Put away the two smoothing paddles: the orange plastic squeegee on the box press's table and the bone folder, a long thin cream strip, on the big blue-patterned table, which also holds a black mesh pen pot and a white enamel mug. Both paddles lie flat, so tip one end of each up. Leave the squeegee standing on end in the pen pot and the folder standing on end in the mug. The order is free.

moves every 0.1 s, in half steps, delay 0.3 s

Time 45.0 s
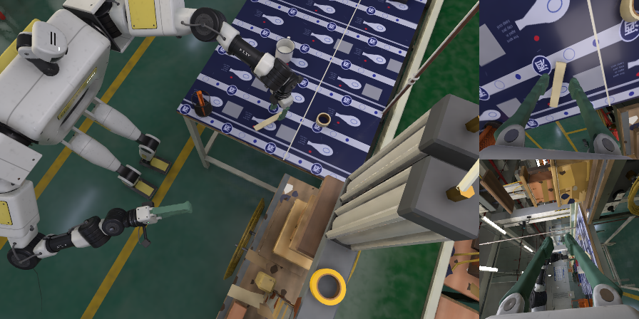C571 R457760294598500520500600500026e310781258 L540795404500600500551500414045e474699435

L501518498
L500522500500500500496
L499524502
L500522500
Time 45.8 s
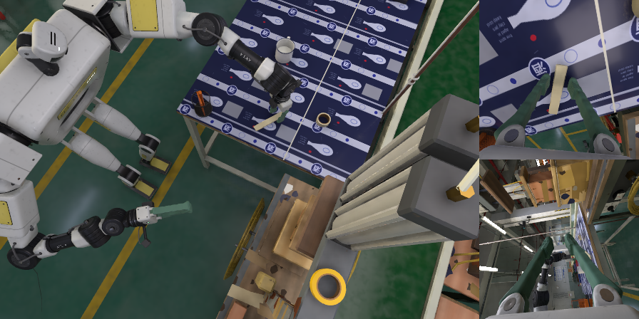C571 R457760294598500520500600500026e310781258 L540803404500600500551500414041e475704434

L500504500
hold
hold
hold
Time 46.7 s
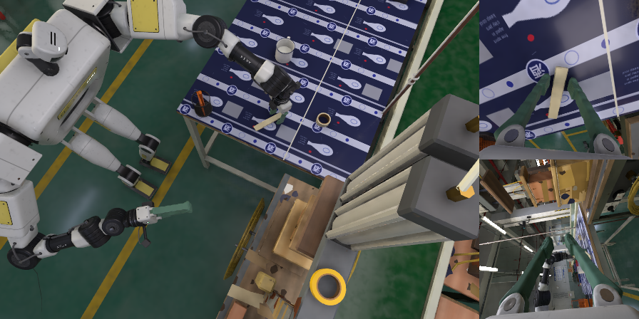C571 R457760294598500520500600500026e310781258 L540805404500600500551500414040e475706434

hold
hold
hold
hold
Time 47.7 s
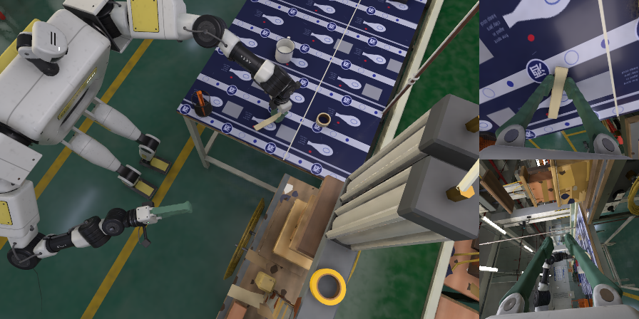C571 R457760294598500520500600500026e310781258 L540804404500600500551500414024e475705434

L500464510
L500466513
L500468516
L498474519
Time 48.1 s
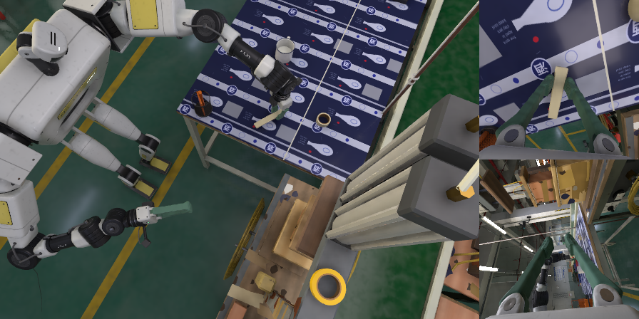C571 R457760294598500520500600500026e310781258 L540798406500600500551500414024e475700437

L499478517
L500484513
L500490510
hold
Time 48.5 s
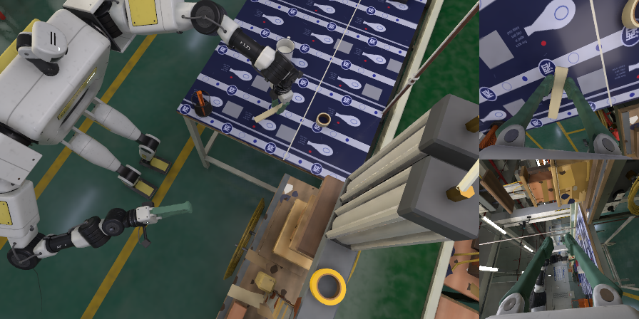C571 R457760294598500520500600500026e310781258 L540792409500600500551500414024e475696440

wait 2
L500498500
L500496503500500497500
L501494508502500494500
L503492512503500492500
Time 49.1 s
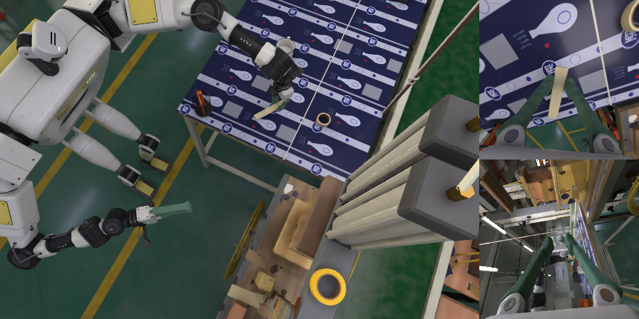C571 R457760294598500520500600500026e310781258 L540790410500600500551500414024e475695441

L503488515503502492500
L505486517503502490500
L505482519506502487500
L505480522507502485500
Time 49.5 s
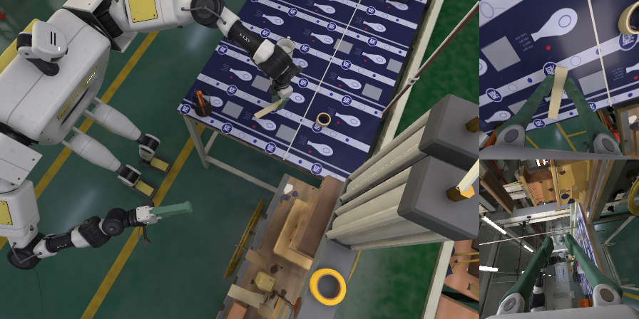C571 R457760294598500520500600500026e310781258 L540789412504600502551499414024e475692447

L506476528506504482500
L507474533508504481500
L509472537509502479500
L509470540512502479500
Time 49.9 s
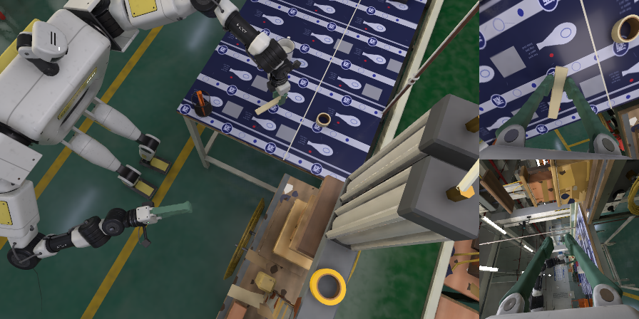C571 R457760294598500520500600500026e310781258 L541785417515599506549498413024e474686457

L508470542512504479500
L510470546511504476500
L510468549511504473500e488490554
L510466551511504473500e488494554
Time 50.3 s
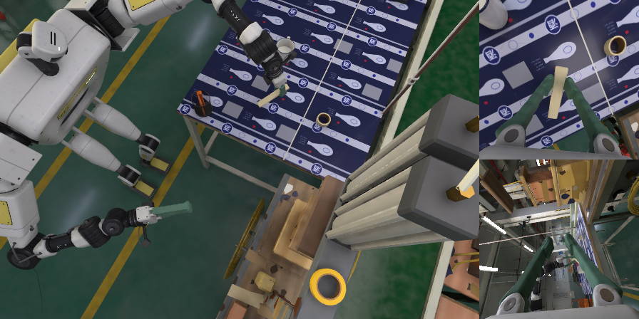C571 R457760294598500520500600500026e310781258 L543778425531594512546496411024e472681467

L512466553511504473500
L511468554514504473500e485502554
L509468556515504471500e488514554
L511468557514504470500e484510556
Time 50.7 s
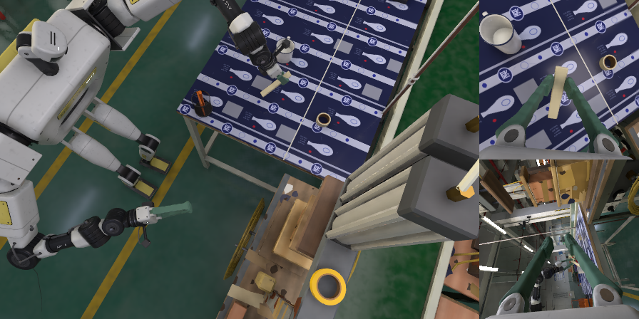C571 R457760294598500520500600500026e309781258 L545772435547586518543495410024e470679476

L513470558512504471500e483510553
L511474557512504471500e485524554
L511476557512504471500e483530558
L512478556512504471500e480532558
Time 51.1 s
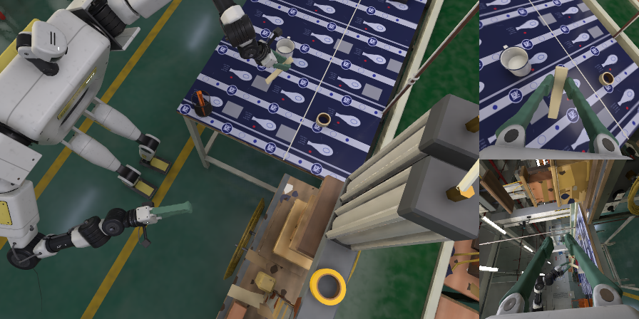C571 R457760294598500520500600500026e309781258 L547765447566572523539495408024e466681488

L513478554511504473500e481540556
L512482553513504474500e476548560
L512486550511506476500e471550566
L513486548509504476500e460548567
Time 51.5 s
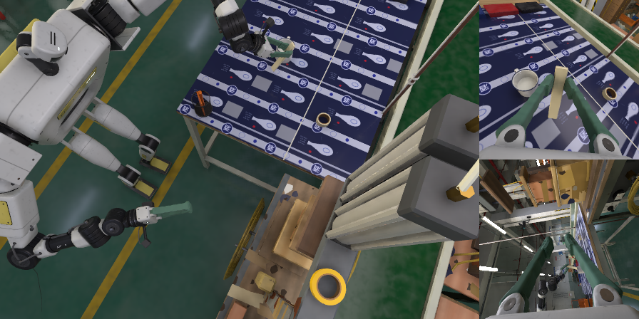C571 R457760294598500520500600500026e309781258 L550759461581552527534496406024e462689503

L511488541508504481500e455544564
L508490535508504483500
L506492528507504485500
L505494522504504485500
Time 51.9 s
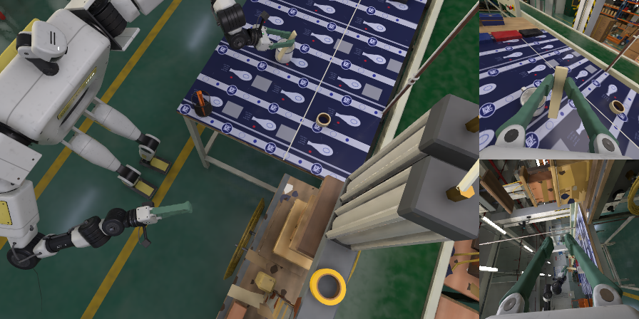C571 R457760294598500520500600500026e309781258 L553755472589535528531498405024e454699516

L507496521503504490500
L508496519503504490500e476502524
L508496516503504490500e480514522
L508498516503504490500e482526519
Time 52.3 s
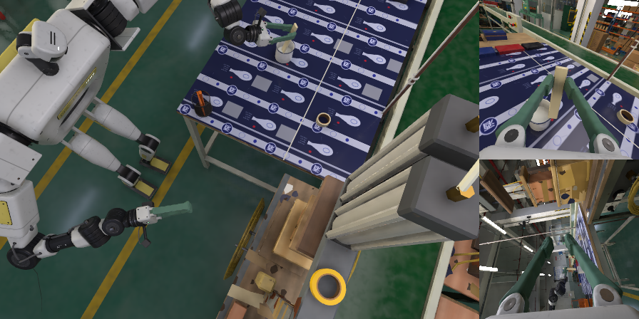C571 R457760294598500520500600500026e309781258 L555754479593524528529499404024e447701525

L509498517503502492500e490522510
L511498519503502492500e497516508
L511498519503502492500e498512503
L509500517503502492500e499508502
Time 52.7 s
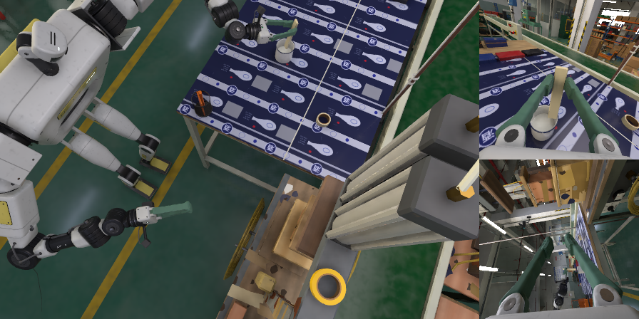C571 R457760294598500520500600500026e309781258 L556754484594518527528500404024e443706529

L509500515e500508503
L506500512e496510505
L504502508e495510503
L503502505
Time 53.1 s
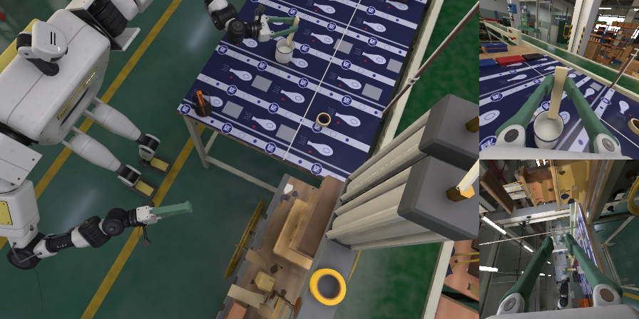C571 R457760294598500520500600500026e310781258 L558754488596513527527501404024e442708530

L502500504
hold
hold
L501502498
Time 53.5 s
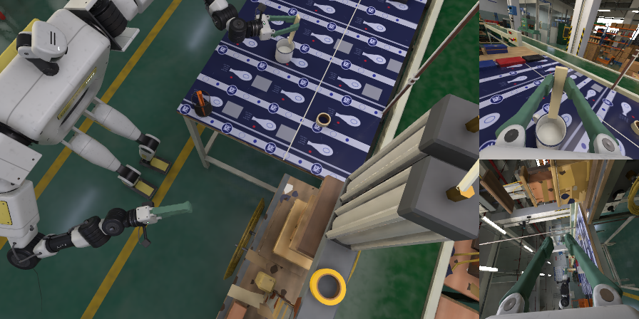C571 R457760294598500520500600500026e309781258 L559754489596512527527500404024e442710530

L501504498
L500508500e501506498
L500510500e501510498
L502514501e502512497
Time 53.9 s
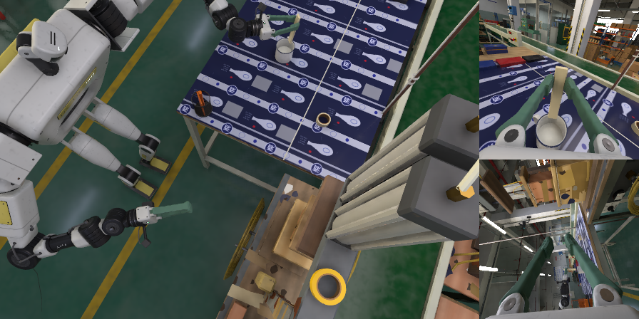C571 R457760294598500520500600500026e309781258 L559754489596512527527500404024e442710530

L500518500e507506495
L500520500e508504493
L503520500e509506492
L502524501e509508492
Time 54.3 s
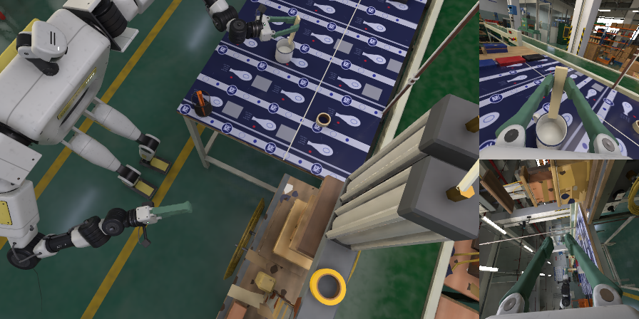C571 R457760294598500520500600500026e309781258 L559757490596513527527500404024e442712529

L500526500e510506490
L501526498e510510490
L501524498
L500524500
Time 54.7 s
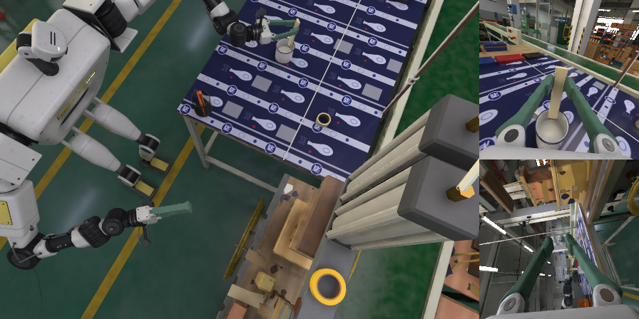C571 R457760294598500520500600500026e309781258 L560762490596513527527500404024e445713528

L501522498
L503520500e508514493
L502518501
L499516502
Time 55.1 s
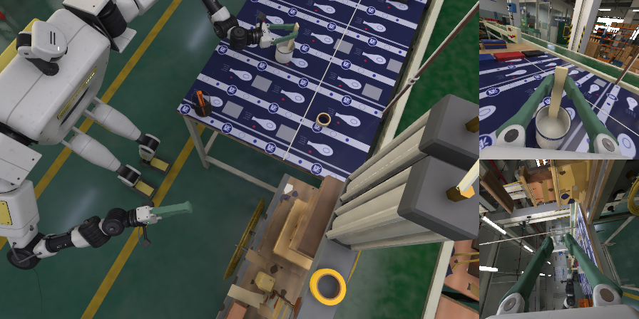C571 R457760294598500520500600500026e309781258 L560767489596512527527500404024e447715525

L500512500
L500508500e500514500
L500504500
hold
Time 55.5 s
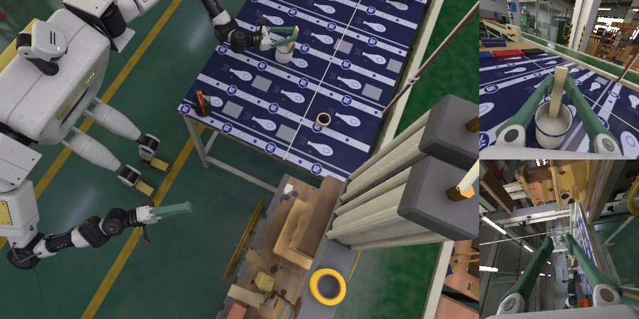C571 R457760294598500520500600500026e309781258 L560771489596513527527500404024e448717525

hold
L500500500
hold
hold
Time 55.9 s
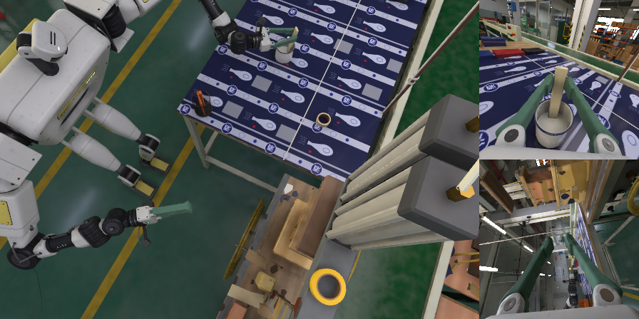C571 R457760294598500520500600500026e309781258 L560772490596512527527500404024e447718525

L500502500
L500506500
L500506500e500510500
L501504498e500512500
L500504500
hold
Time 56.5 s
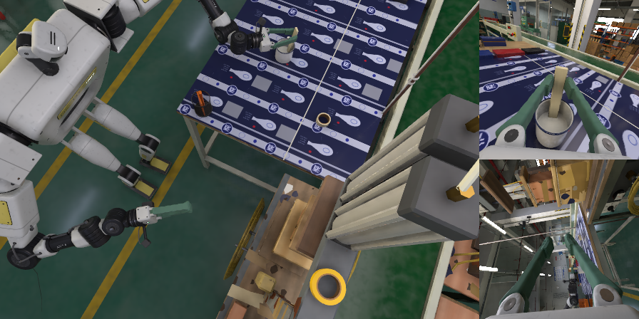C571 R457760294598500520500600500026e309781258 L560773489596512527527500404024e448719524

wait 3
L500502500
L498506499
L498510499
L500510500
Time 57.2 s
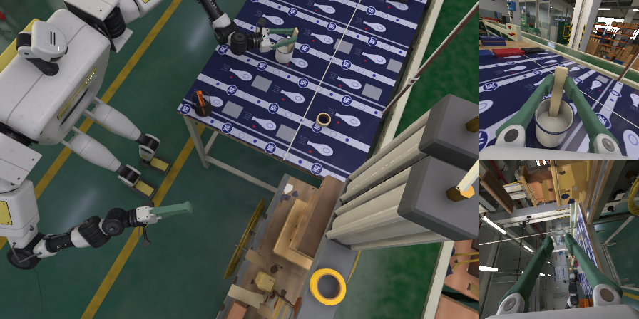C571 R457760294598500520500600500026e309781258 L560773490596512527527500404024e448720524

L500510500
L500508500
L500508500
L500506500
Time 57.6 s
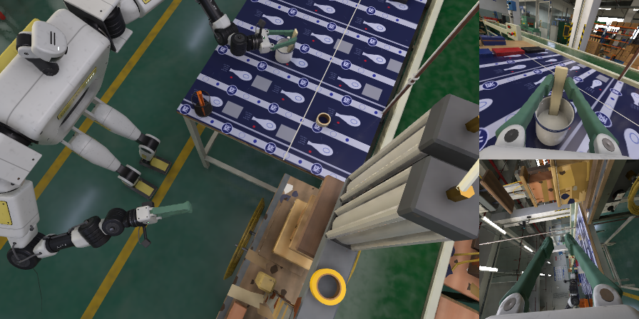C571 R457760294598500520500600500026e309781258 L560775489596513527527500404024e448721524

L500504500
hold
hold
hold
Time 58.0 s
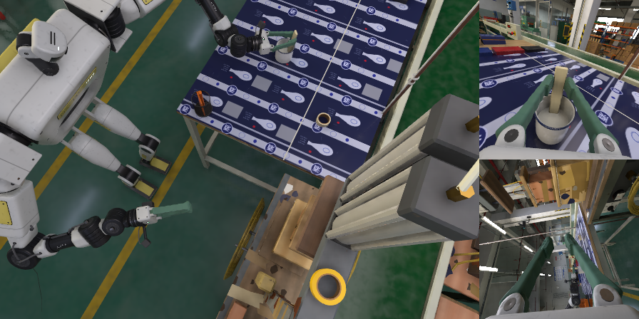C571 R457760294598500520500600500026e309781258 L560777489596512527527500404024e449721523

L500500500500500500526
hold
hold
hold
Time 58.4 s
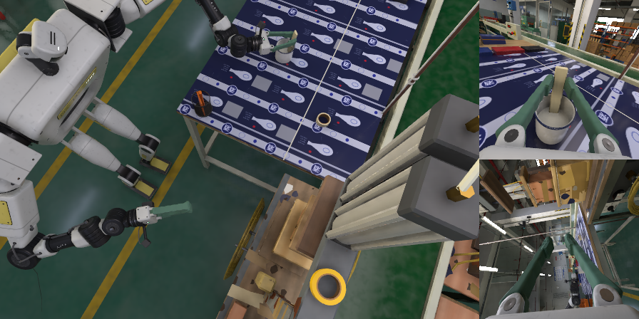C571 R457760294598500520500600500026e309781258 L560777489596512527527500404024e449721523

hold
hold
L497500500500500500504
L493500499
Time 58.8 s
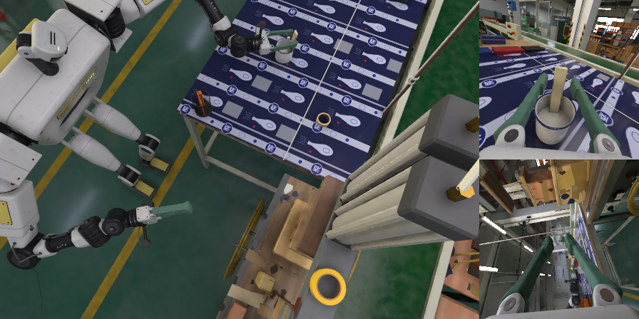C571 R457760294598500520500600500026e309781258 L560777489596512527527500404051e449721523

L487496497500500500505
L481494495
L472490493498500499505
L465488490e488508509
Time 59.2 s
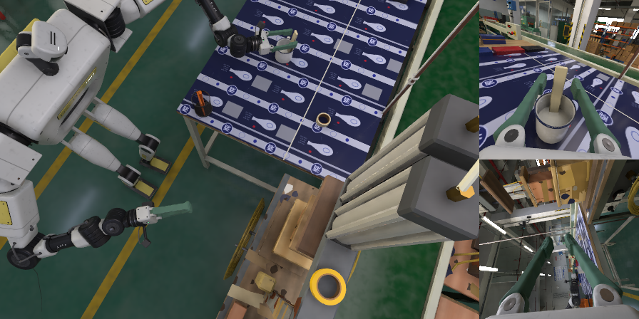C571 R457760294598500520500600500026e309781258 L559777489596513527527500404057e448721523

L461484487500500500505e492512507
L459480488
L456476488501500498504
L454474487e505510494
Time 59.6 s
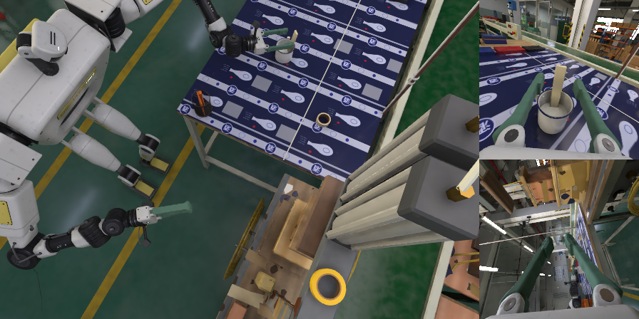C571 R457760294598500520500600500026e309781258 L552774487596513526527500404067e446722525

L465482490e501520496
Le500518497
L500500503e500516497
Le493520502
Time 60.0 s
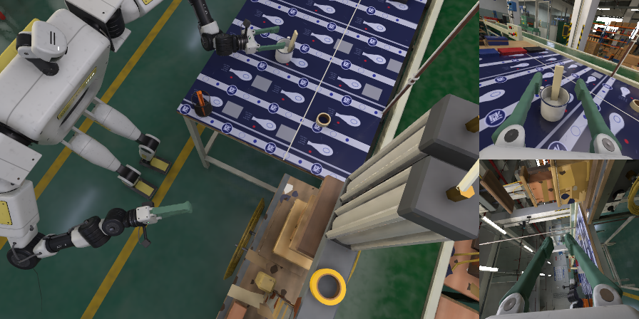C571 R457760294598500520500600500026e309781258 L542769484596513526526500403074e445724526

hold
Le493514502
hold
Le492514504
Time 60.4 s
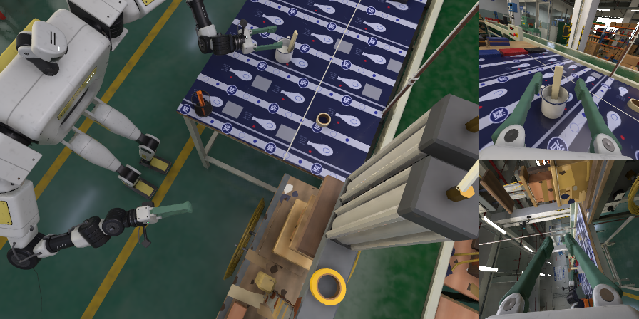C571 R457760294598500520500600500026e309781258 L541769484596513526527500404074e445727526

hold
Le489518504
hold
Le493512502
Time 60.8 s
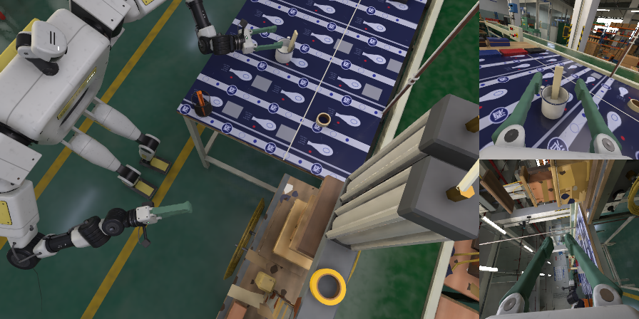C571 R457760294598500520500600500026e309781258 L541769484596512526527500404074e443729527

Le490516503
hold
Le490516503
hold
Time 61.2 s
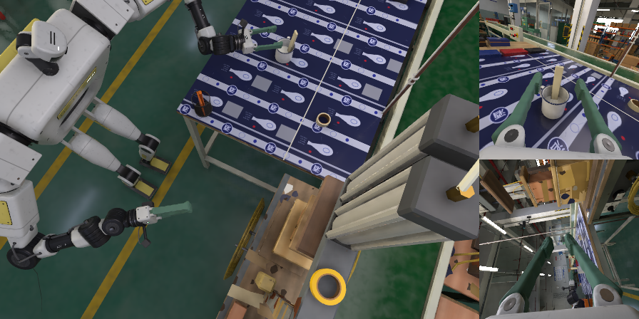C571 R457760294598500520500600500026e309781258 L541769484596512527527500404074e441732527

Le490516503
Le488520503
hold
Le492516501
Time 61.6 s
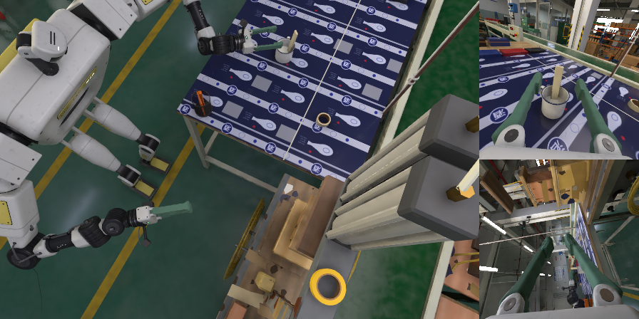C571 R457760294598500520500600500026e309781258 L541769484596512526527500404074e439735528

Le486522502
L498500499e486522502
Le489518501
Le487522500
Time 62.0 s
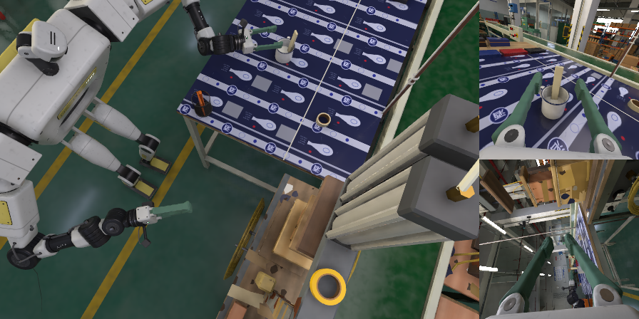C571 R457760294598500520500600500026e309781258 L541769484596512526527500404074e436740529

Le486526499
Le486526499
Le486526499
Le484528498
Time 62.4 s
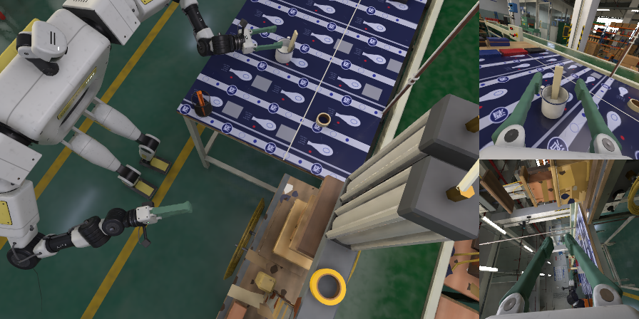C571 R457760294598500520500600500026e309781258 L541769484596512526527500404074e433745529

Le481532495
Le481532495
Le479534494
L500500500500500500505e479536491
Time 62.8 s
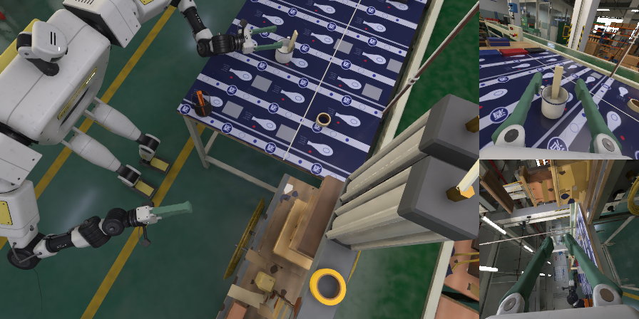C571 R457760294598500520500600500026e309781258 L541769484596512526527500404074e430751529

L485490496e485526493
L468478492500500500506
L462470490
L465472490e491526488
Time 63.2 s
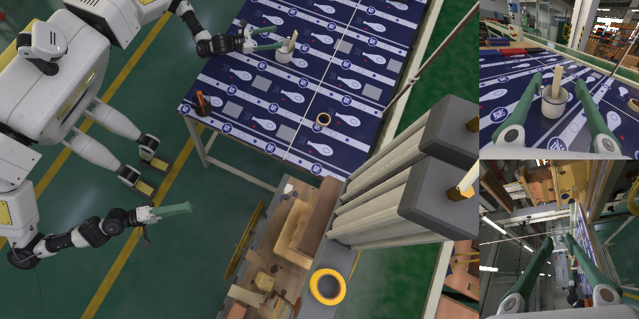C571 R457760294598500520500600500026e309781258 L541768484596513526527500404074e426757527

L471476492e483542479
L477480494e482546478
L485484496e494524485
L491492498e511498496
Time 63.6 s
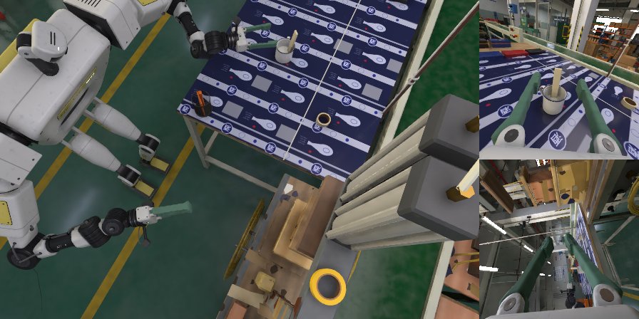C571 R457760294598500520500600500026e309781258 L533762482596513526526500403080e423762526

L496494499e513490500
Le506496499
hold
hold
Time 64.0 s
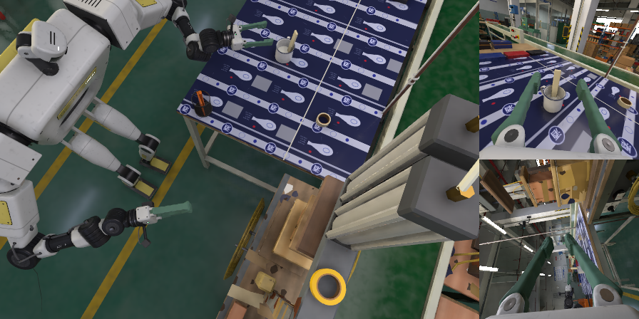C571 R457760294598500520500600500026e309781258 L530759481596513526526500404080e424763525

hold
hold
hold
hold
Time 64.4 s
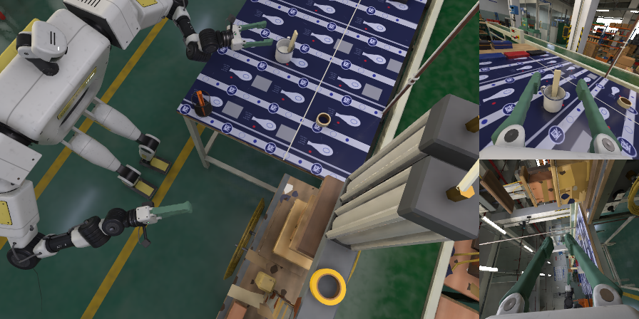C571 R457760294598500520500600500026e309781258 L530759481596512526527500404080e424763524

hold
hold
hold
hold
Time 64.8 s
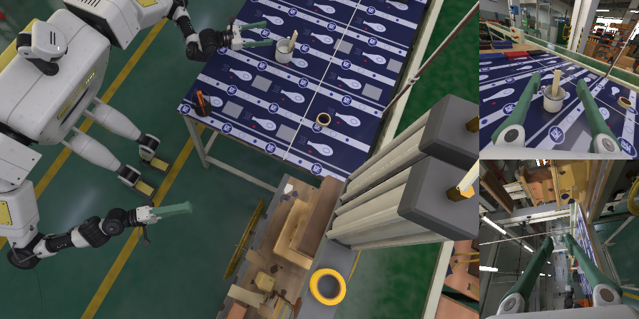C571 R457760294598500520500600500026e309781258 L530759481596512526527500404080e424763524

hold
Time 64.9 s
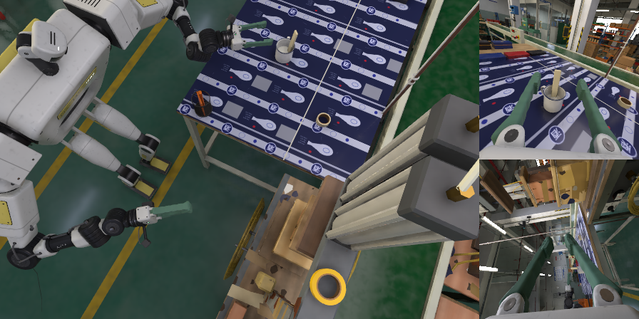C571 R457760294598500520500600500026e309781258 L530759481596512526527500404080e424763524

hold
hold
hold
hold
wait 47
done
